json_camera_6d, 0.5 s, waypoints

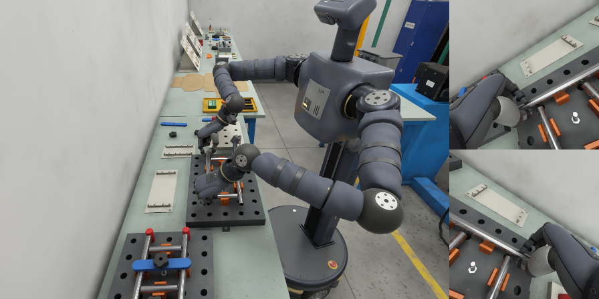R -65 15 981, 0 90 44, -100 2 -5, 3, tips 15 34 124, 16 60 125, 7 45 63, -10 43 56, -22 42 50. L -51 155 780, -2 73 68, 100 -2 5, 3, tips 15 -35 124, 16 -60 125, 7 -45 62, -10 -42 56, -22 -41 51. Base. Camera 1504, 1 -82 -57
{"right": {"position": [-0.065, 0.015, 0.981], "rotation": [0.057, 0.443, -0.895, -0.998, 0.023, -0.052], "gripper": 0.003, "thumb": [0.015, 0.034, 0.124], "index": [0.016, 0.060, 0.125], "middle": [0.007, 0.045, 0.063], "ring": [-0.010, 0.043, 0.056], "little": [-0.022, 0.042, 0.050]}, "left": {"position": [-0.051, 0.155, 0.780], "rotation": [-0.056, -0.685, 0.727, 0.998, -0.024, 0.055], "gripper": 0.003, "thumb": [0.015, -0.035, 0.124], "index": [0.016, -0.060, 0.125], "middle": [0.007, -0.045, 0.062], "ring": [-0.010, -0.042, 0.056], "little": [-0.022, -0.041, 0.051]}, "base": [0.000, 0.000, 0.000]}

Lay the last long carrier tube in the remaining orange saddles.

{"right": {"position": [-0.062, 0.022, 0.985], "rotation": [0.058, 0.441, -0.895, -0.998, 0.022, -0.053], "gripper": 0.000, "thumb": [0.016, 0.038, 0.123], "index": [0.017, 0.056, 0.124], "middle": [0.007, 0.045, 0.063], "ring": [-0.011, 0.042, 0.056], "little": [-0.021, 0.041, 0.051]}, "left": {"position": [-0.048, 0.161, 0.785], "rotation": [-0.056, -0.685, 0.726, 0.998, -0.023, 0.055], "gripper": 0.000, "thumb": [0.016, -0.039, 0.123], "index": [0.017, -0.057, 0.124], "middle": [0.007, -0.045, 0.062], "ring": [-0.011, -0.042, 0.056], "little": [-0.021, -0.041, 0.051]}, "base": [0.000, 0.000, 0.000]}
